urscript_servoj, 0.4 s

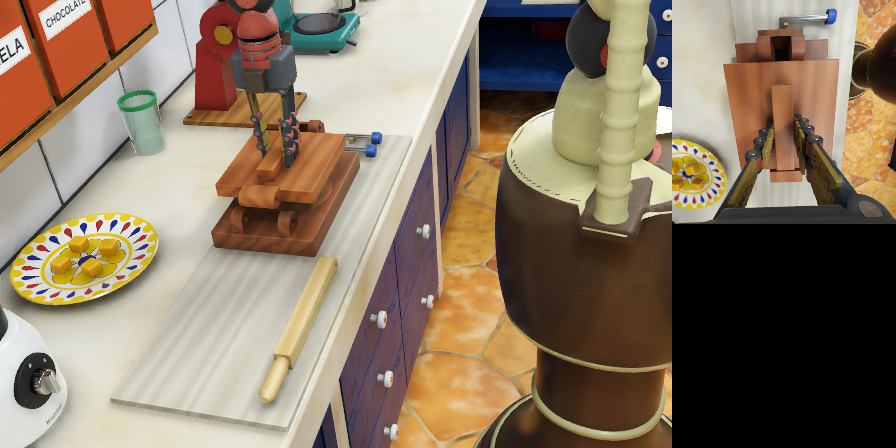R joints -26 7 29 96 0 47 -76, 511 234 135, 0 0 -100, -98 -21 0, 30. Torso joints 255. Camera -206 1177 800, 45 -68 -58, -87 -48 -11
servoj([-0.4498, 0.1280, 0.5026, 1.6816, 0.0048, 0.8200, -1.3348])
rq_move(198)
set_torso([0.255])

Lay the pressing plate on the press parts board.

servoj([-0.4508, 0.1165, 0.4934, 1.6823, 0.0023, 0.8400, -1.3324])
rq_move(255)
